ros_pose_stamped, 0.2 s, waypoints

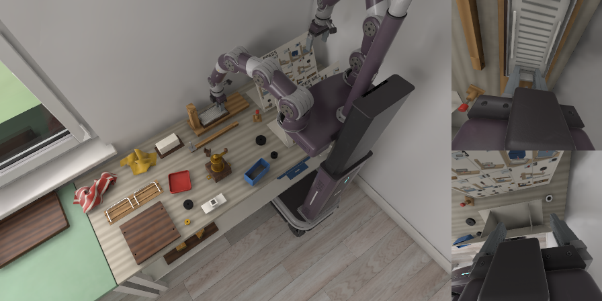R 351 -219 350, 0 0 -100, 0 -100 0, 94. L 519 278 61, -2 -1 -100, 100 0 -2, 29. Base. Camera -407 756 1345, 45 -23 -86, -56 -83 -7
right_pose: {position: {x: 0.3514, y: -0.2188, z: 0.3500}, orientation: {x: 1.000, y: 0.000, z: -0.001, w: 0.000}}
right_gripper: {position: 0.0940}
left_pose: {position: {x: 0.5195, y: 0.2780, z: 0.0615}, orientation: {x: -0.708, y: -0.706, z: 0.010, w: 0.001}}
left_gripper: {position: 0.0291}
base: {forward: 0.0000, left: 0.0000, turn_left: 0.000}

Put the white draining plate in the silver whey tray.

right_pose: {position: {x: 0.3517, y: -0.2187, z: 0.3500}, orientation: {x: 1.000, y: 0.000, z: -0.001, w: 0.000}}
left_pose: {position: {x: 0.5185, y: 0.2776, z: 0.0592}, orientation: {x: -0.710, y: -0.705, z: 0.005, w: -0.001}}
left_gripper: {position: 0.0170}
